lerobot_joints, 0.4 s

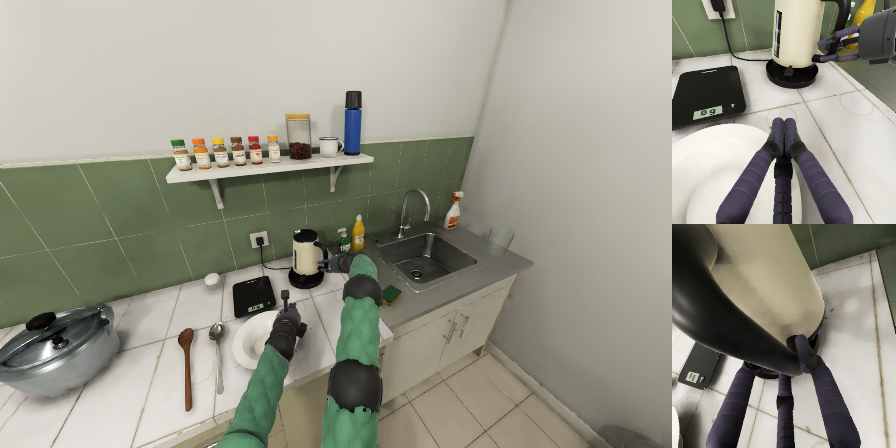R joints 77 33 7 60 71 49 73, 365 -889 96, 83 -28 -48, -31 -95 2, 33. L joints -66 48 65 14 126 -5 77, 362 -598 116, 37 -85 -37, -72 -52 47, 2. Torso joints 177. Camera 4 -93 767, 31 -83 -46, -94 -35 0
{"right_j1.pos": 77.3, "right_j2.pos": 32.7, "right_j3.pos": 7.1, "right_j4.pos": 59.8, "right_j5.pos": 70.7, "right_j6.pos": 49.3, "right_j7.pos": 73.2, "right_grip.pos": 32, "left_j1.pos": -66.2, "left_j2.pos": 48.4, "left_j3.pos": 65.1, "left_j4.pos": 13.6, "left_j5.pos": 126.2, "left_j6.pos": -4.7, "left_j7.pos": 76.8, "left_grip.pos": 2, "t1.pos": 176.7}

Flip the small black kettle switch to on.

{"right_j1.pos": 77.3, "right_j2.pos": 32.9, "right_j3.pos": 7.0, "right_j4.pos": 59.6, "right_j5.pos": 70.4, "right_j6.pos": 49.3, "right_j7.pos": 73.5, "right_grip.pos": 65, "left_j1.pos": -66.2, "left_j2.pos": 48.4, "left_j3.pos": 65.2, "left_j4.pos": 13.5, "left_j5.pos": 126.1, "left_j6.pos": -4.7, "left_j7.pos": 76.8, "left_grip.pos": 0, "t1.pos": 176.7}
